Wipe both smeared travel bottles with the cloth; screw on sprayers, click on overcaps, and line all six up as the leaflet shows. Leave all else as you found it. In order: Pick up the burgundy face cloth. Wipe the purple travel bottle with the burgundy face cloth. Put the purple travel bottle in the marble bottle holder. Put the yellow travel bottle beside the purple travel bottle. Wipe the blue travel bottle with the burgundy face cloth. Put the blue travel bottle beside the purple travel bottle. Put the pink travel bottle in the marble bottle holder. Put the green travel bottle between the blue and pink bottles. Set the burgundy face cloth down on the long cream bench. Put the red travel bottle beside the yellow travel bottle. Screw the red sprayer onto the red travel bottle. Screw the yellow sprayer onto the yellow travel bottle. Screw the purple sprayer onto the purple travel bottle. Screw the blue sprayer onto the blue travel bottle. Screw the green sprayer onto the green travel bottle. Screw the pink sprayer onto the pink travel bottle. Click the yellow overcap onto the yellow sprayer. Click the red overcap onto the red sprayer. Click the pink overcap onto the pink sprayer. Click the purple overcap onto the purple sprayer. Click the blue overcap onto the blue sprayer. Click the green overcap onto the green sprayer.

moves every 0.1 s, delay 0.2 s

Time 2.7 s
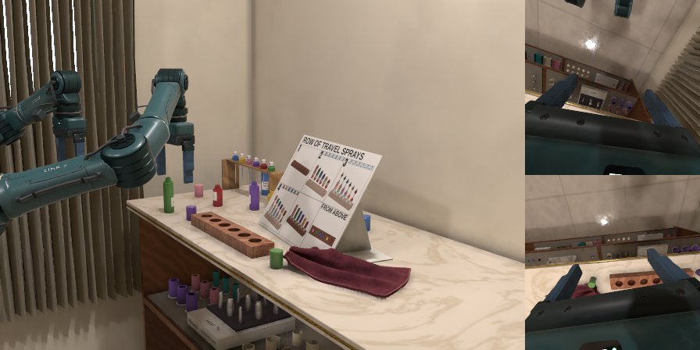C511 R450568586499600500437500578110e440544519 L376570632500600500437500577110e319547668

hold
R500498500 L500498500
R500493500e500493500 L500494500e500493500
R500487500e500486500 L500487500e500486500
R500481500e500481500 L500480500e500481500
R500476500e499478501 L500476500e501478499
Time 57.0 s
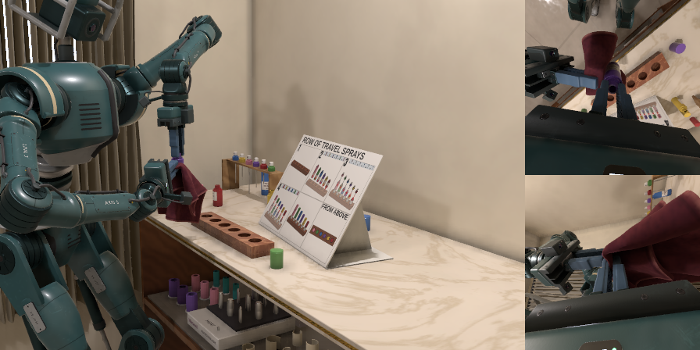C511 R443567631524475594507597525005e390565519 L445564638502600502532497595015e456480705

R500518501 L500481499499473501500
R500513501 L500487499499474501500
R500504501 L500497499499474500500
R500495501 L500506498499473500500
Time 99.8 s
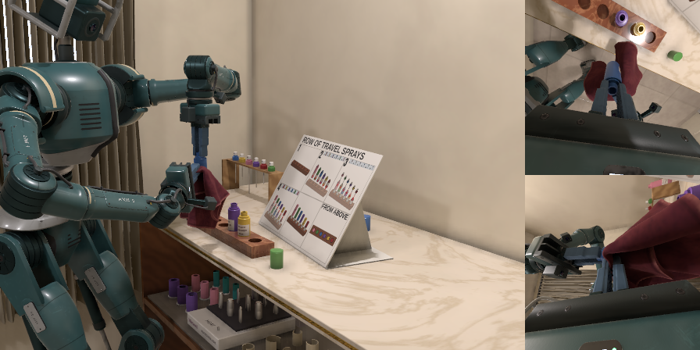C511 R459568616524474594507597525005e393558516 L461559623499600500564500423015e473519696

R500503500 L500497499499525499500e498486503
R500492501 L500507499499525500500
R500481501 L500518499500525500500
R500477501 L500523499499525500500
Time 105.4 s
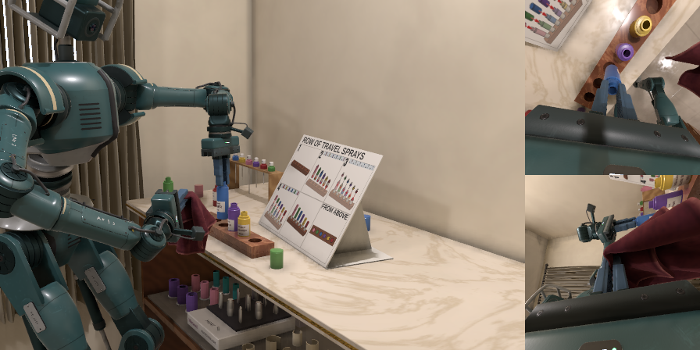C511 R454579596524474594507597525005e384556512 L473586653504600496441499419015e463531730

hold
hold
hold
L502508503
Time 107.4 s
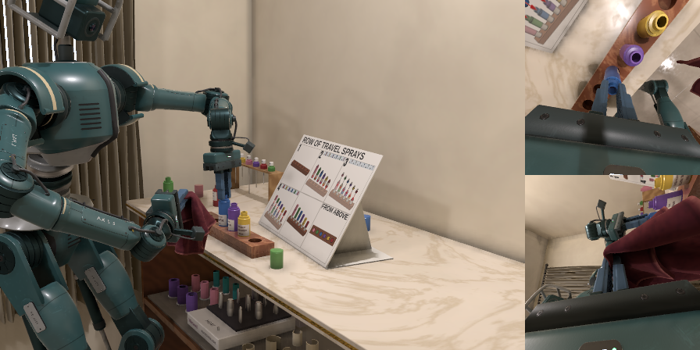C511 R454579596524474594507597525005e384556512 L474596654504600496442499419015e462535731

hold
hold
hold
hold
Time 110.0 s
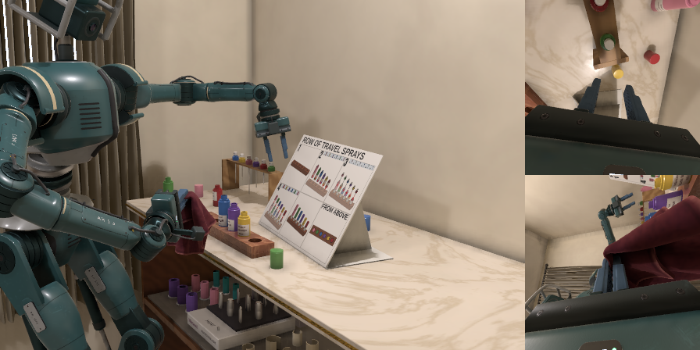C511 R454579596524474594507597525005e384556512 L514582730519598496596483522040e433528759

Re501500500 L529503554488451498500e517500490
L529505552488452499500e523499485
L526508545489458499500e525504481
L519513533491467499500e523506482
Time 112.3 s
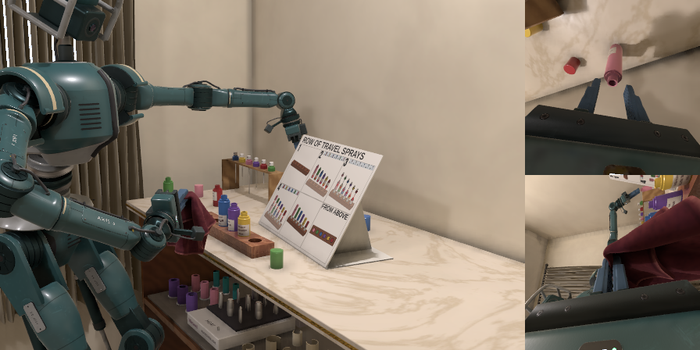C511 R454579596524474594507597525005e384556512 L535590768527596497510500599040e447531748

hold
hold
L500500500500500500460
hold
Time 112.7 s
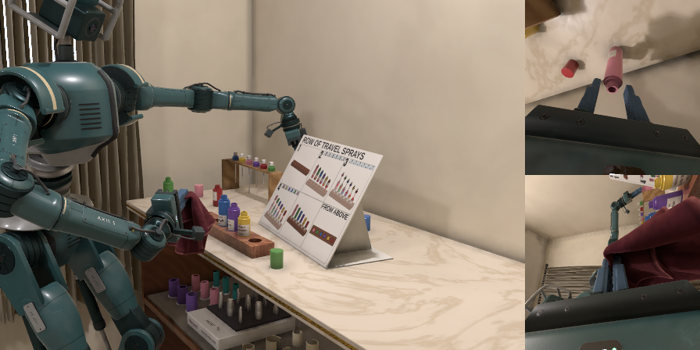C511 R454579596524474594507597525005e384556512 L535593767527596497510500599040e448533748

hold
hold
hold
hold
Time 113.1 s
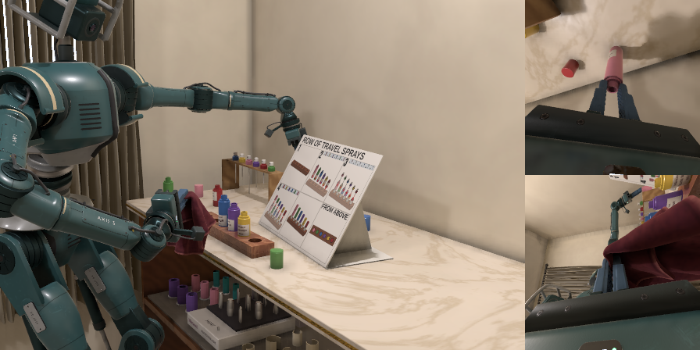C511 R454579596524474594507597525005e384556512 L535593767527596497510500599017e448532748

hold
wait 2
L500482501502504500500
L499462500504511500500
L497444496509524501500
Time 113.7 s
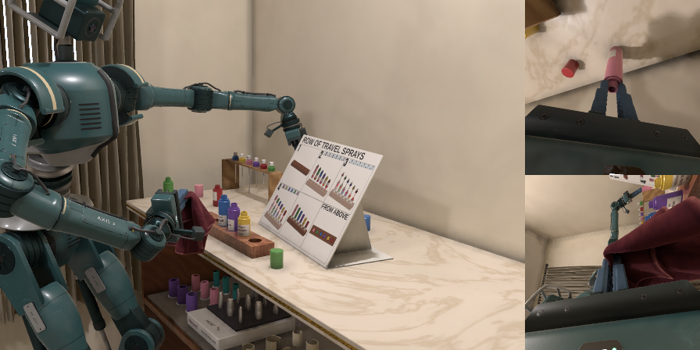C511 R454579596524474594507597525005e384556512 L535593767527596497510500599016e448532748

L495438489513537502500
L489443475515544503500
L482455460516546504500
L476473448515546504500e484492512
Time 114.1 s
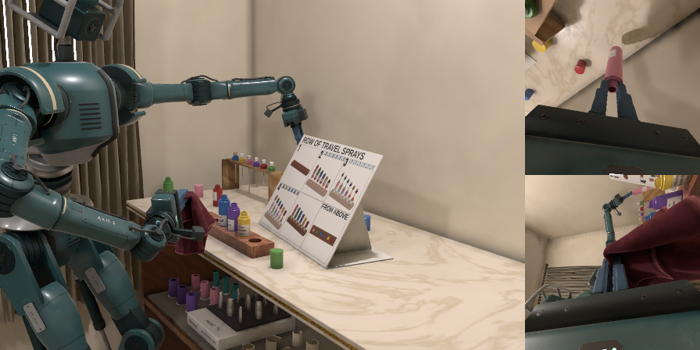C511 R454579596524474594507597525005e384556512 L534573766525597499541490590016e447526749

L474486440514547505500
L473495437513546506500
L472498435512547507500
L470498434511547508500
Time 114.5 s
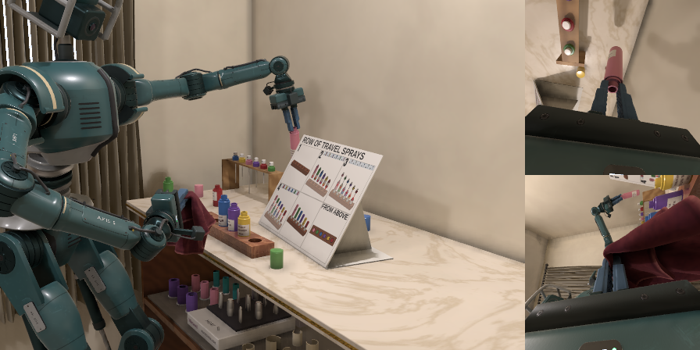C511 R454579596524474594507597525005e384556512 L525559746521598505588479542016e441522754

L469498435511547508500
L468498437511547508500e513493489
L467498439510547509500
L464497439509547510500
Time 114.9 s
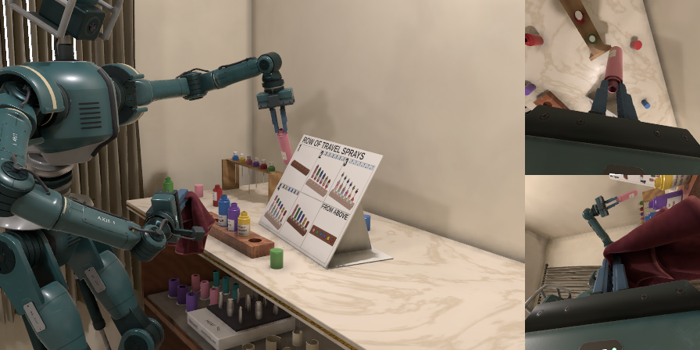C511 R454579596524474594507597525005e384556512 L513558720516598509596487474016e443522752

L462498440508547510500
L460498442508546510500
L458498442507547511500e523487473
L456498443507547512500e522476469
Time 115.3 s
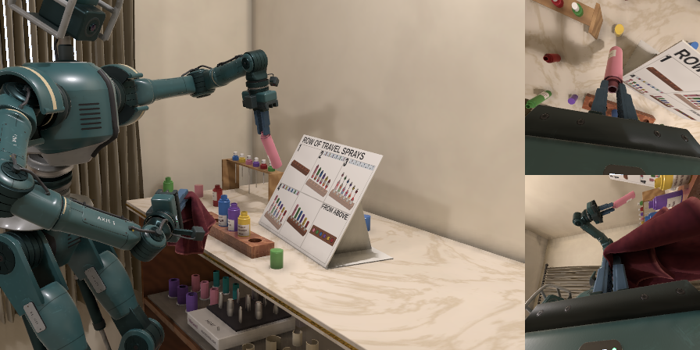C511 R454579596524474594507597525005e384556512 L499556695511598514559505419016e450520746

L455497444506547512500e520467464
L454497446505546513500e519470460
L452497447505547514500e518472454
L451498449504546514500e518481449
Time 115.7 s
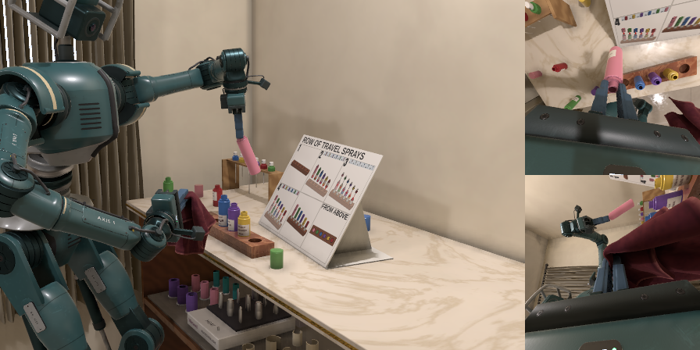C511 R454579596524474594507597525005e384556512 L482555672506598519494519402016e459511733

L450497449503546515500e515481445
L450497450503546515500e511483442
L452497451502545515500e508489439
L459498458501538514500e506498447
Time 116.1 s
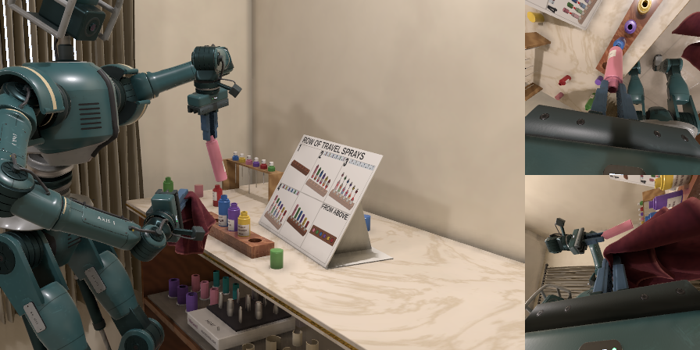C511 R454579596524474594507597525005e384556512 L463553650500597523431517429016e466501713

L468498468500529511500
L481500482500516507500
L493500493
hold
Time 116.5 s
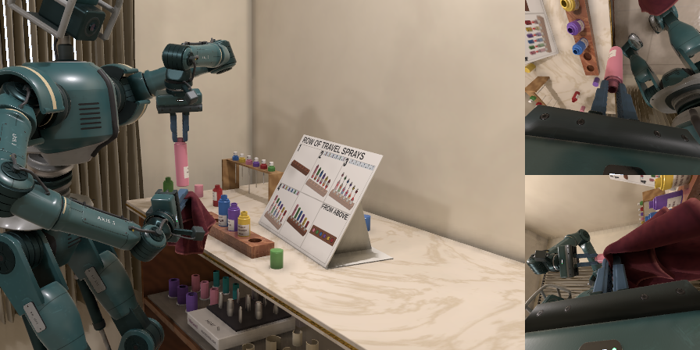C511 R454579596524474594507597525005e384556512 L446552633496596527403503477016e469498691

hold
L499500500500500500500
hold
R494500503500502500500 L500500500
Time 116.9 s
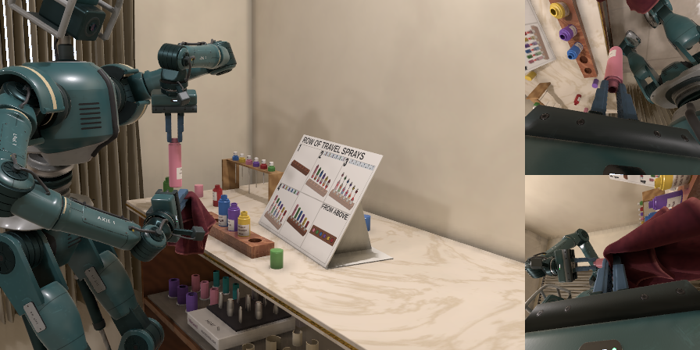C511 R454579596524474594507597525005e384556512 L444552631495596527402500482016e469499688

R483500509500505500500
R471500515501508500500
R463500519501510500500
R462500519500510500500
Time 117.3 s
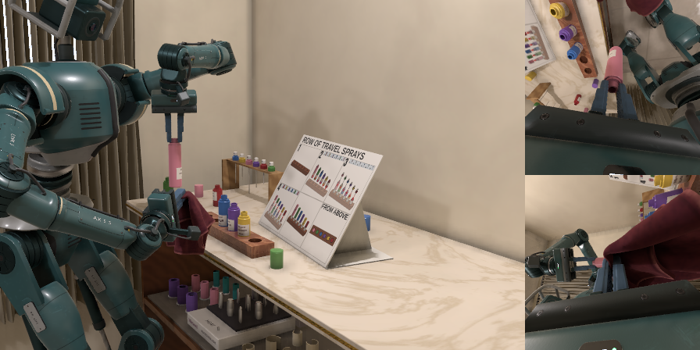C511 R451579598527474593507597524005e381556511 L444552631495596527402500482016e469499688

R467500516500508499500
R476500511500506499500
R488500506
hold
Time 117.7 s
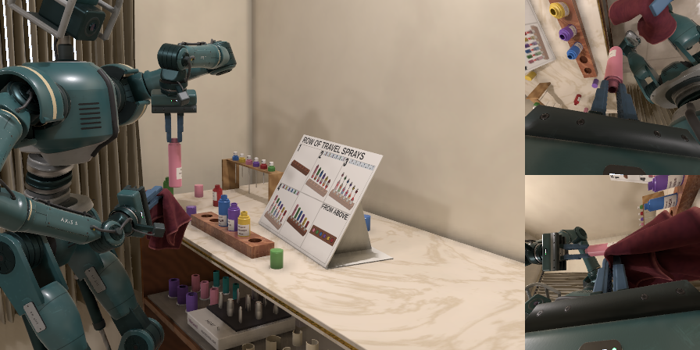C511 R436579605539474588510597523005e368557510 L444552631495596527402500482016e469499688

R500500500
hold
hold
hold
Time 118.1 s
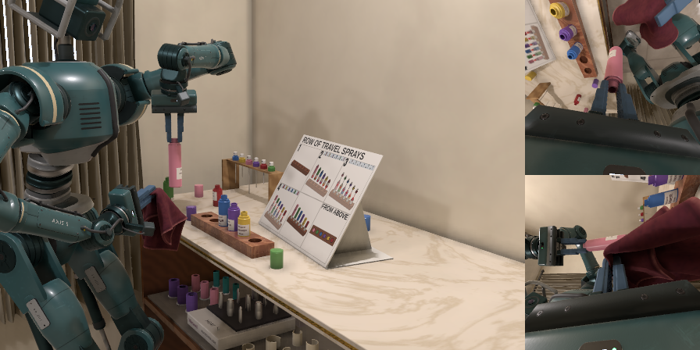C511 R433579607541474587511597523005e366558510 L444552631495596527402500482016e469499688

B502497504
B504492512
B507486522
B510481532
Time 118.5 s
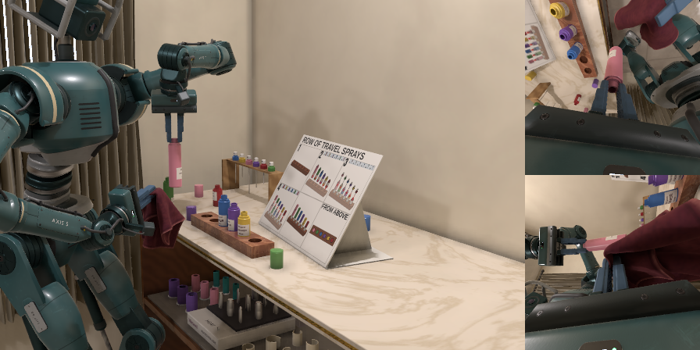C511 R433579607541474588511597523005e366558509 L444552631495596527402500481016e469499688

B514476540
B517471546
B518468551
B519466555
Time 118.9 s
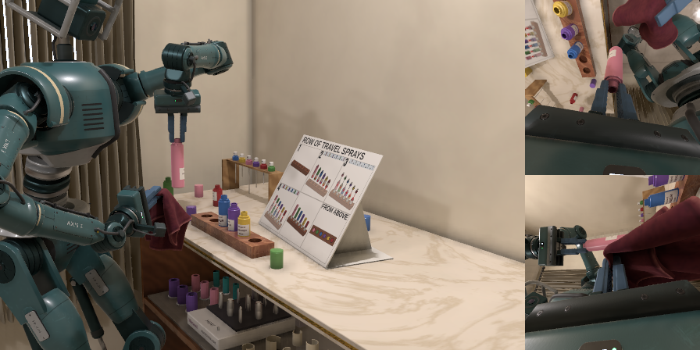C511 R438579604533474591509597524005e379558502 L446552630493596527404500473016e466499689

B520465559
B521464559
B520465557
B519467554
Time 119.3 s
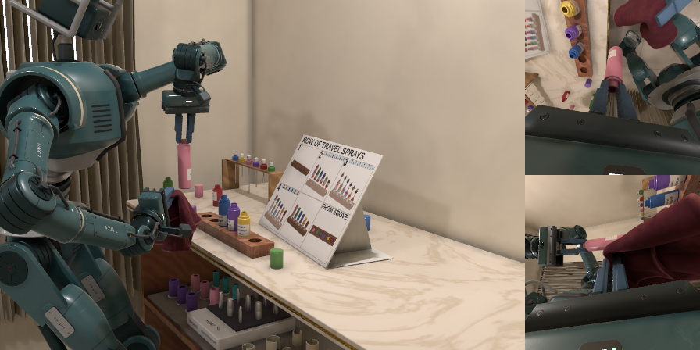C511 R446579600519474595506597525005e405558489 L451552626488596525409500458016e461499688

B518470550
B516473544
B513477538
B509483529
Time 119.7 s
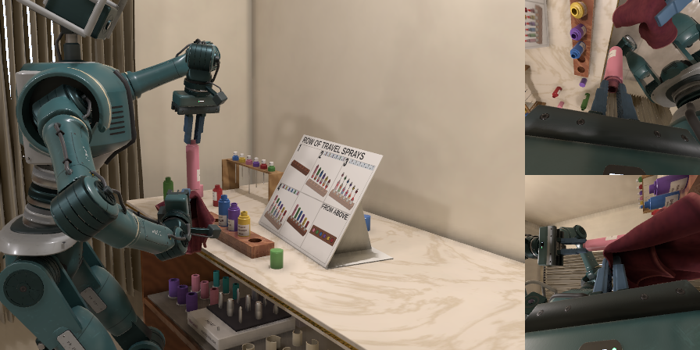C511 R456579597503474597502597526005e433558482 L457552624485596523417500444016e457499686

R499499500500500501500 B506489519
B503494509
hold
hold
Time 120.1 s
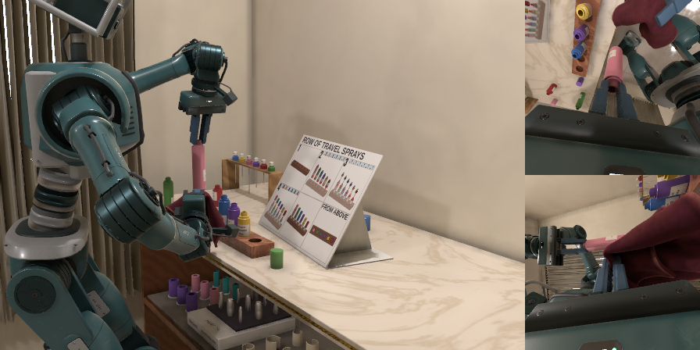C511 R462579597495474597499597526005e449558479 L460552624482596522422500437016e454499686

hold
hold
hold
hold
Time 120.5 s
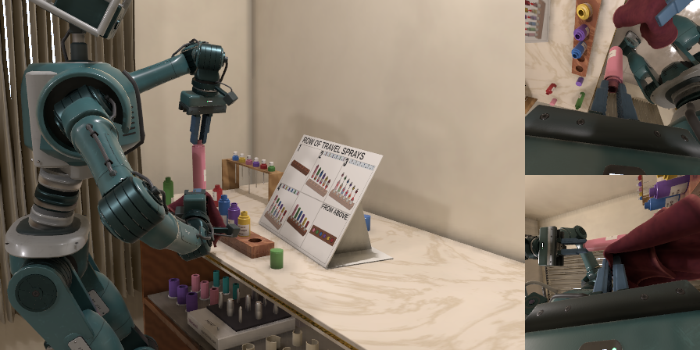C511 R462579597494475597499597525005e449557479 L460552624482596521423500437016e454499685

L499492501500509500500
L499485501500516500500
L499488500500513500500
hold
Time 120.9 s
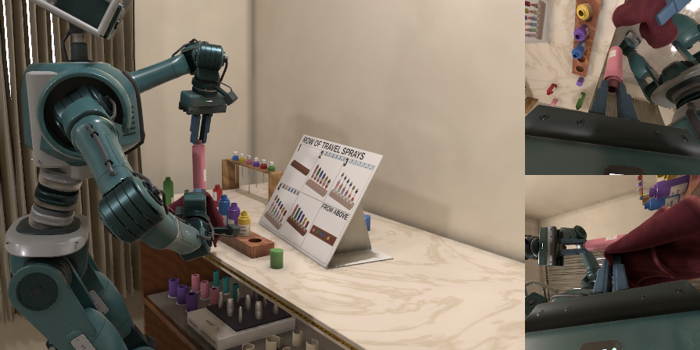C511 R462579597494475597499597525005e449557479 L460551624483596522420500440016e454499685

L500499500
hold
hold
hold
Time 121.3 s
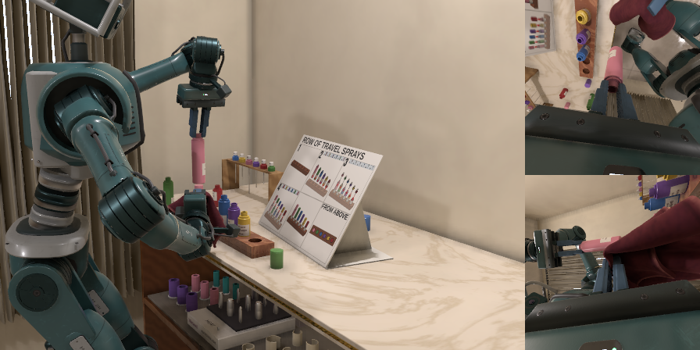C511 R462579597494475597499597525005e449557479 L460548624486596524414500449016e454498685

hold
hold
hold
hold
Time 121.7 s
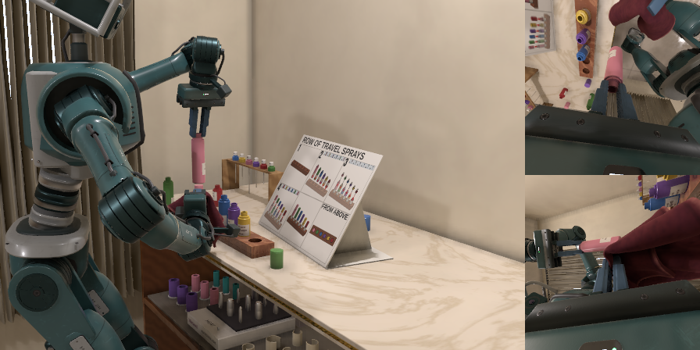C511 R462579597494474597499597525005e449557479 L460548624486596524414500449016e454498685

hold
hold
hold
hold
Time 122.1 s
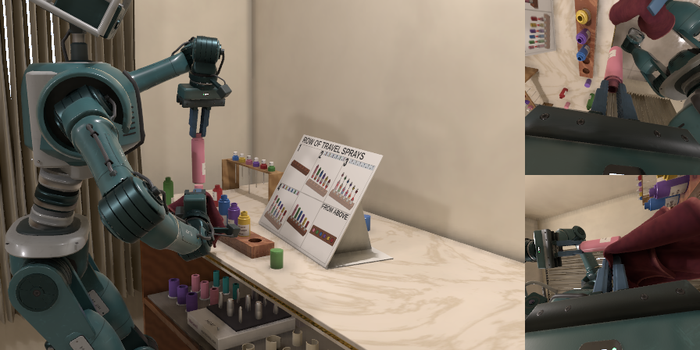C511 R462579597494474597499597525005e449557479 L460548624486596524414500449016e454498685

hold
hold
hold
R500499502
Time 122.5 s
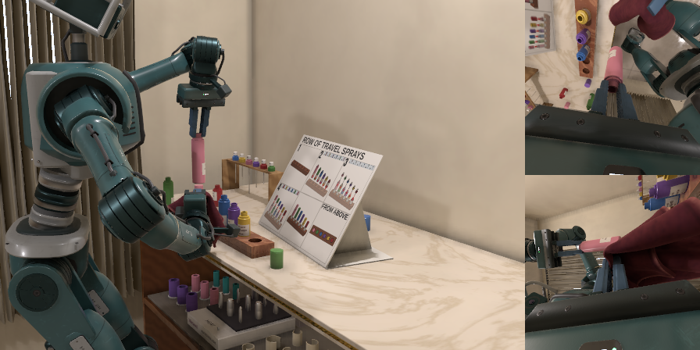C511 R462579597494474597499597525005e449557479 L460548624486596524414500449016e454498685

R499496511
R498492523 L500500500501500500500
R497489534
R497489538 L500500500501500501500
R497492535
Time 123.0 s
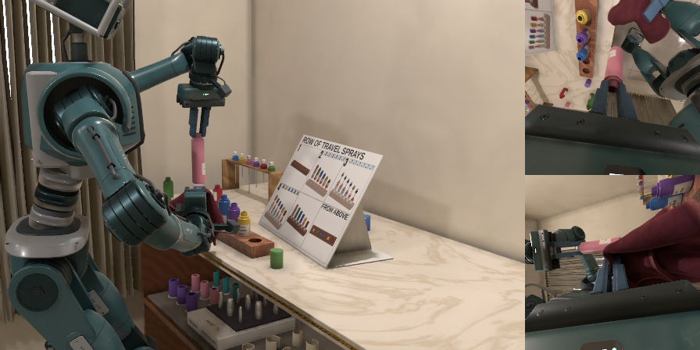C511 R461577601494474596498597526005e451560481 L460548624486596524414500449016e454498684

R498495528 L500501500501498501500
R499492515 L500507500500489500500
R499486505 L500514500500480500500e499503505
R499476500 L500524500499475500500e499508508
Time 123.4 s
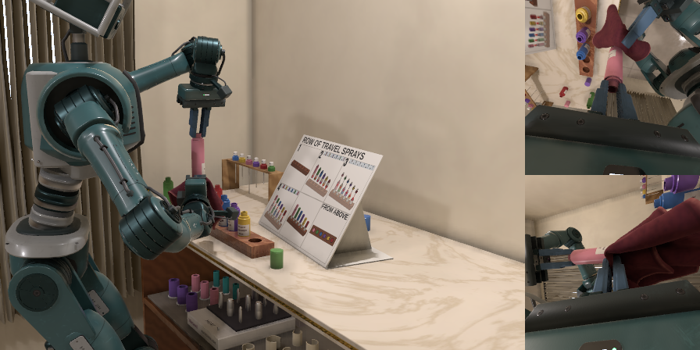C511 R460574616494474596499597526005e455569490 L460548624484595525414500448016e454498684

R500470500501499500500 L501530499499473500500e500512509
R500478500 L501521499499473500500e499510509
R500494500 L501505499499473500500e495500509
R499513500 L500485499499473500500
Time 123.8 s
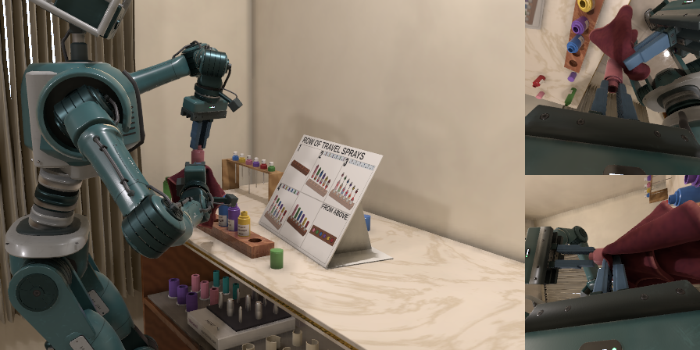C511 R460565617494474596498597525005e456567490 L460557624477595519436500423016e454501686

R500528501 L500472499499474500500
R500528501 L500471499499474500500
R500520501 L500480499499473501500
R500505501e502499501 L500495499499473501500e490494511
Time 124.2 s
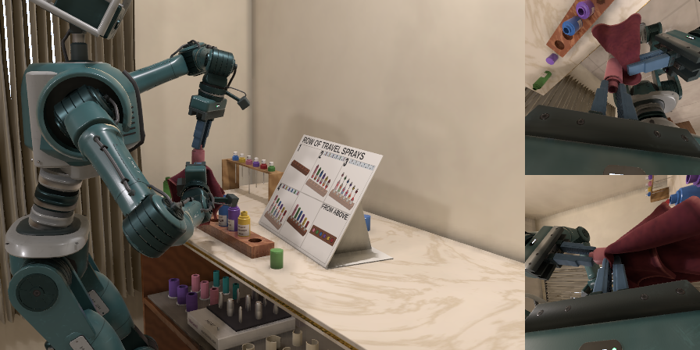C511 R460568617494474596498597526005e456568490 L460553624472596509470500405016e451499690

R499491501 L501509499499473500500e491498512
R499476501 L500523499499474500500e493506513
R499469500 L500530499498474500500e494511514
R500477500 L501522500498473500500
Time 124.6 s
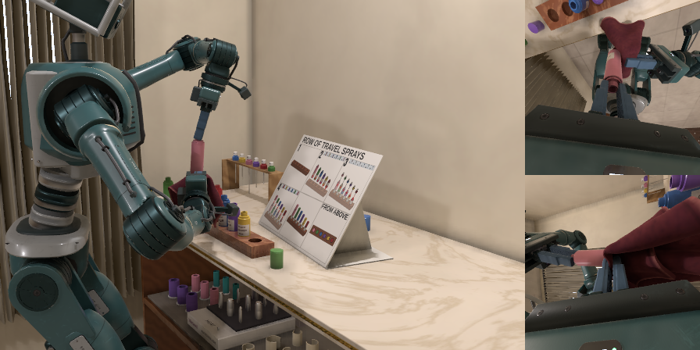C511 R460571617493474596498597526005e456568491 L460551624470595498509501400016e447496694

R500492501 L501506500499473500500
R500513501 L500486499499474500500
R500527501 L500472499499474500500e482483509
R500528501 L500471499499474500500e481481508
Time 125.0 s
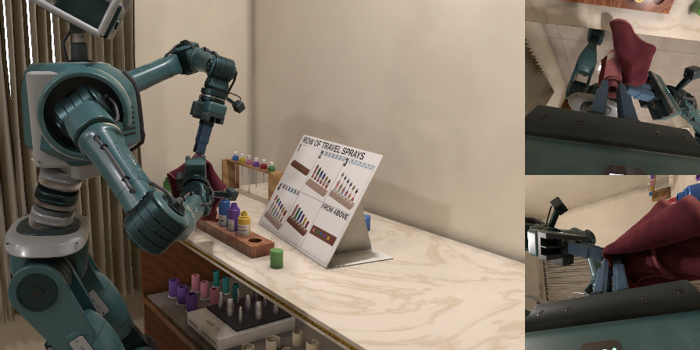C511 R460563617493474596498597526005e457566490 L460559624473595486546500411016e444499700

R500519501 L500480500499473500500
R500505500 L500496500499473501500
R500490500 L500510500499474501500
R500476500 L500523499499474500500e492500506
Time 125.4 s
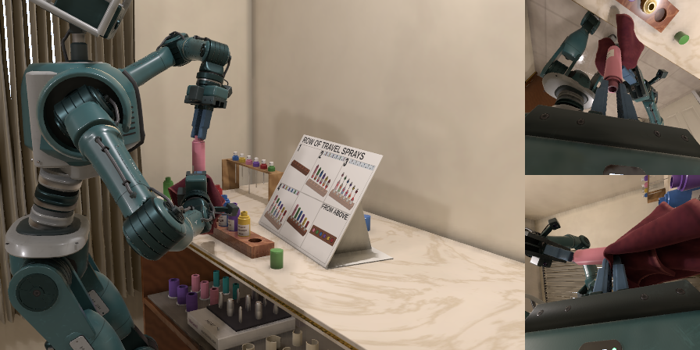C511 R460573617494474596498596526005e456569491 L460549624481596477576499435016e437492704

R499469500 L500529499500473500500e494499505
R499478500 L500521500500473500500e493497503
R500494501 L500506500499474500500e490493503
R501514501 L500486500499474500500e485485501
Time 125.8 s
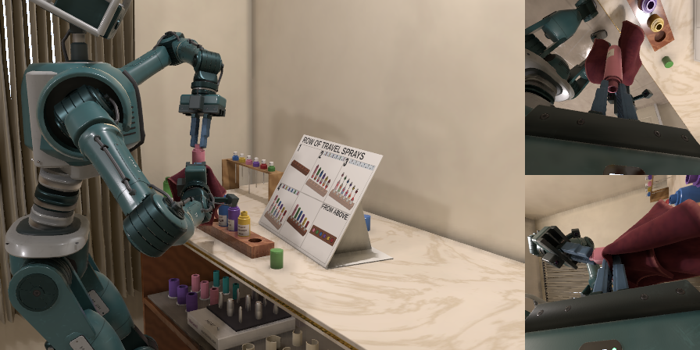C511 R460565617493474596498597526005e456567490 L460557623491595472595500469016e433492706

R500527500 L500472500499473501500e481479499
R500528500 L500472500500473501500
R500519500 L500482500500474501500
R500504501 L500497500499474501500
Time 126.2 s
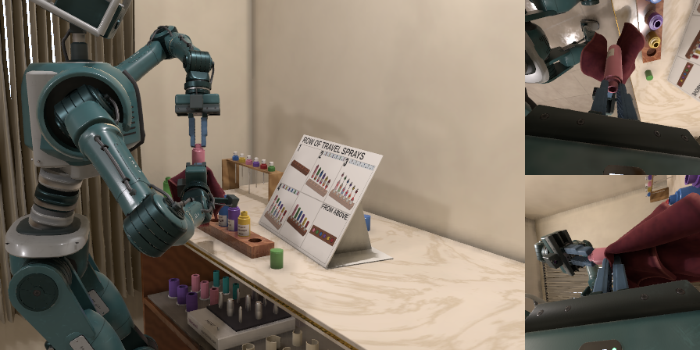C511 R460569617493474596499597526005e456568491 L460553624503595470600499508016e427486707

R500489501 L500511500499473500500
R500475500 L500524500500473500500e500484486
R500469499 L499530499500473501500e504482481
R499478499 L499521499499473501500e502482479
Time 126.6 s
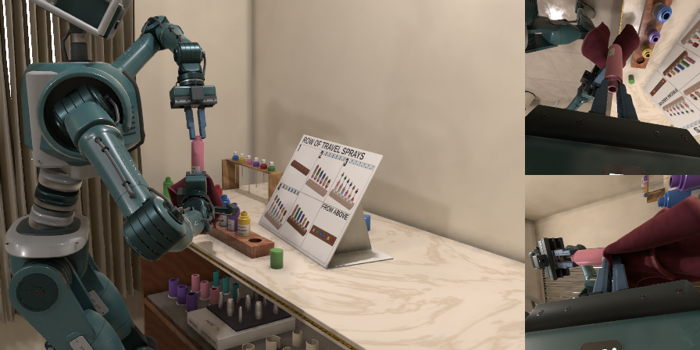C511 R460571617493474596498597526005e456569491 L460551624514595473590500545016e423480705

R500494500 L500505500499474500500
R500513501 L500486500500474500500
R500528501 L500473500500473501500
R500528500 L500473500499473501500
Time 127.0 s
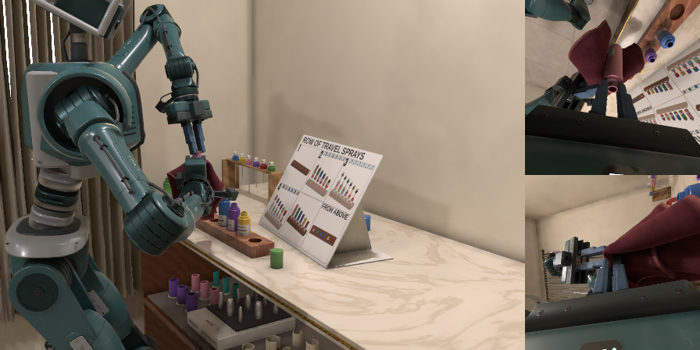C511 R460563617493474596498597526005e456566490 L460559624523595480566500575016e423472697

R500519500 L500481500499474500500e491488489
R500504501 L500496500499474500500e502493486
R500489501 L500510499499473501500e512496483
R500476500 L500524499499473501500e517494474
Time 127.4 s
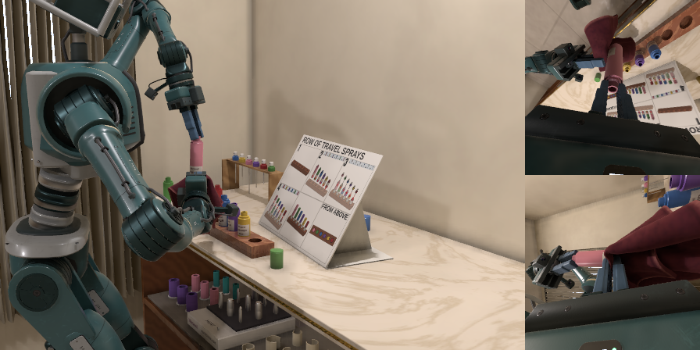C511 R460573617493474596498596526005e455569491 L460549624528595491532500595016e417465692

R500469500 L500531499499473500500e517492466
R499478500 L499522499499474500500e510491467
R499494501 L499505500499474500500e502493476
R500513501 L500485500499473500500e499497492
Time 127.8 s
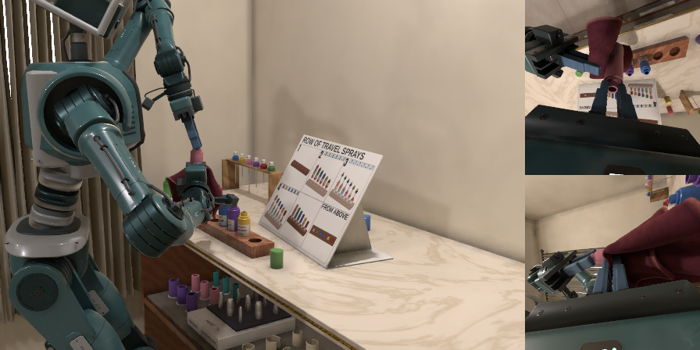C511 R460565617493474596498597526005e456567490 L460557624530595503494499600016e423462681

R500527501e500506505 L501472499499473500500e495497500
R500528501 L500472499499473501500e495497499
R500520501 L500480500499473501500e501500497
R500505500 L500496500500474500500e506501490
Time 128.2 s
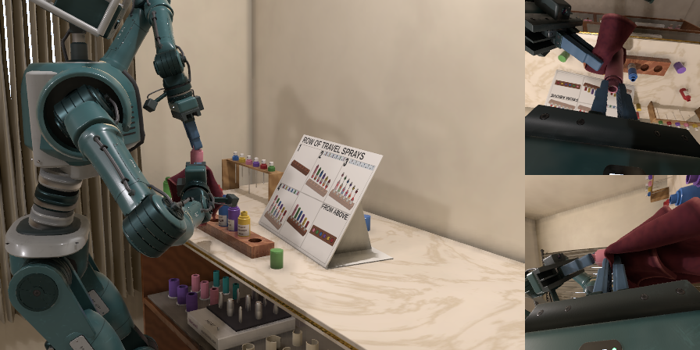C511 R460568617493474596498597526005e456568491 L460553624527595513457500590016e423460676

R500490500 L500511500500474500500e509499481
R500476500 L500524500500473500500e512500473
R500470500 L500529500500473500500e515502472
R500479500 L500521500500474501500e511502477
